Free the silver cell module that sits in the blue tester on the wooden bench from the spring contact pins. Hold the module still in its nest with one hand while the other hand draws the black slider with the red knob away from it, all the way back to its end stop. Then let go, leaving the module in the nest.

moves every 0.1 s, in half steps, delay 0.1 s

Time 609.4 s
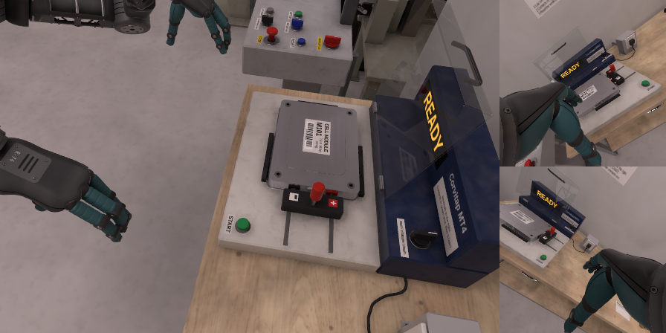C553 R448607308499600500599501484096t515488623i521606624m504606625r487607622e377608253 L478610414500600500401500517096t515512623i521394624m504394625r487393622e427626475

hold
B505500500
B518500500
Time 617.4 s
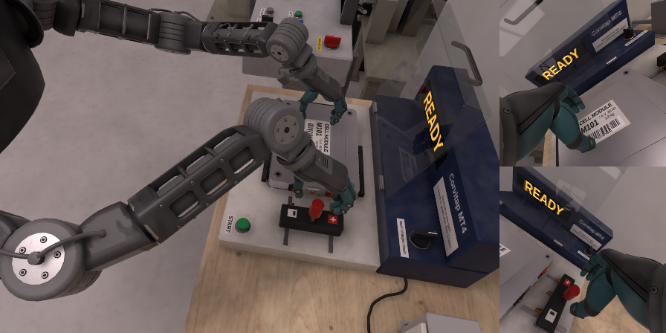C553 R540642339500600500599500484058t515510624i521583626m504583625r487584622e442611293 L551653408500600500401500516061t515491624i521415625m504415625r488414622e457633463

R438436479 L445426529
R444454483 L451446525
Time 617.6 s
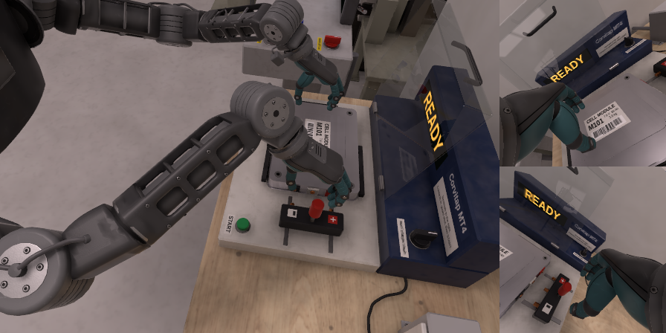C553 R535632337501600500599499484058t515510624i521584626m504583625r487584622e441608288 L547644411501600500401501516062t515491624i521414625m504415625r488414622e457630467

R466476489 L470472515
hold
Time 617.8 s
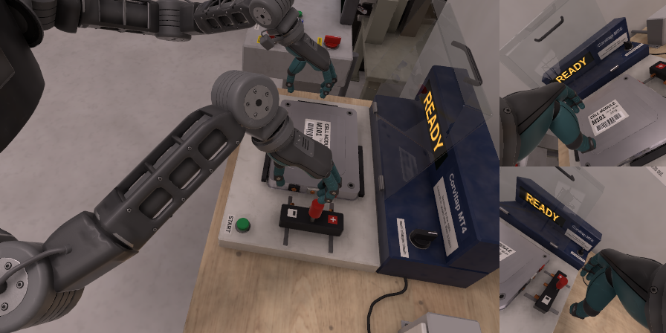C553 R529627335501600500599499484058t515510624i521584626m504583625r487584622e439607283 L541638414501600500401501516062t515492624i521414625m504415625r488414622e455629471

hold
L500500500
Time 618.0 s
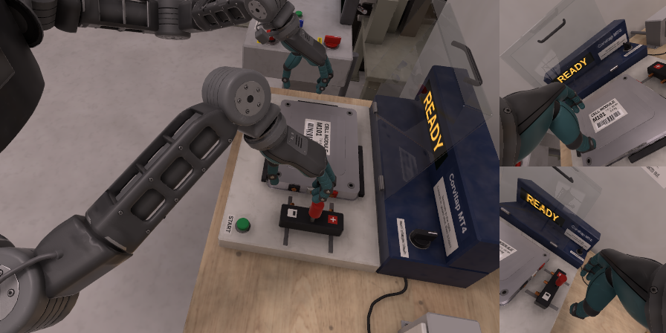C553 R527626335500600500599500484058t515510624i521584626m504583625r487584622e438607282 L540636414500600500401500516062t515492624i521414625m504415625r488414622e455629472

hold
hold
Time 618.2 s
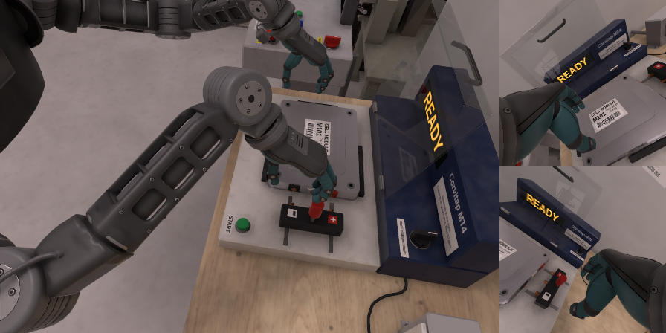C553 R527626335500600500599500484058t515510624i521584626m504583625r487584622e438607282 L540636414500600500401500516062t515492624i521414625m504415625r488414622e455629472

hold
hold
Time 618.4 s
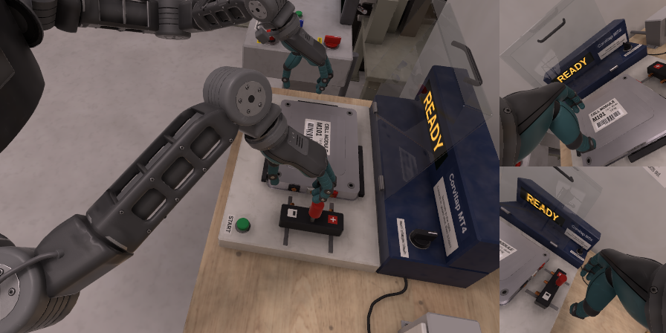C553 R527626335500600500599500484058t515510624i521584626m504583625r487584622e438607282 L540636414500600500401500516062t515492624i521414625m504415625r488414622e455629472

hold
hold
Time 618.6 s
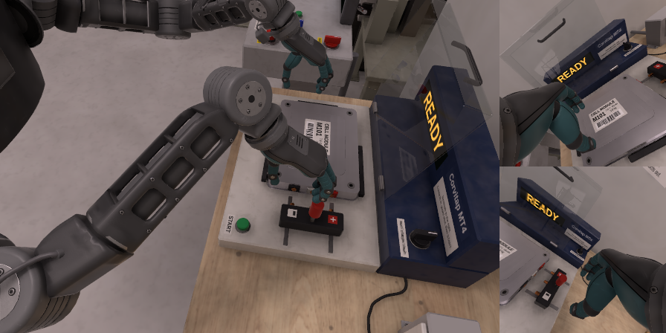C553 R527626335500600500599500484058t515510624i521584626m504583625r487584622e438607282 L540636414500600500401500516062t515492624i521414625m504415625r488414622e455629472

hold
hold
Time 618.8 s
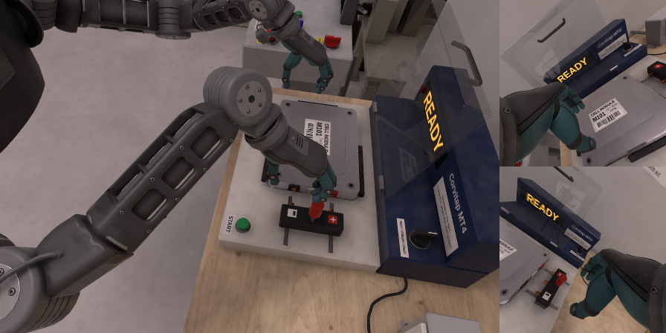C553 R527626335500600500599500484058t515510624i521584626m504583625r487584622e438607282 L540636414500600500401500516062t515492624i521414625m504415625r488414622e455629472

done
